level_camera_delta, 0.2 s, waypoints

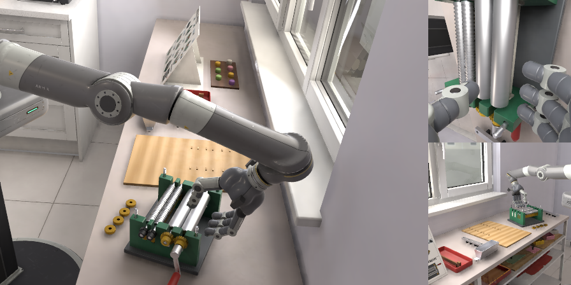R 53 724 800, -58 79 18, 76 61 -23, 49, tips 0 -37 176, 30 35 178, 0 36 178, -30 36 178. Base. Camera 858, 6 54 84, 99 -10 0

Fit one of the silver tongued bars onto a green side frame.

R499495497500500499492t500504500i500495500m500495500r500495500
